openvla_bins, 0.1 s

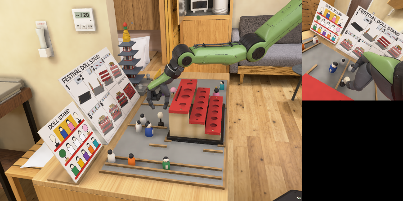R 30 22 1053, 10 93 36, -96 -1 28, 18, tips 15 23 124, 15 70 125, 6 43 74, -10 40 66. Base. Camera 592, -7 -89 -45

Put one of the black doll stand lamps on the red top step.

129 133 130 128 128 128 49 128 128 128 128 128 128 128 128 128 128 128 128 128 128 128
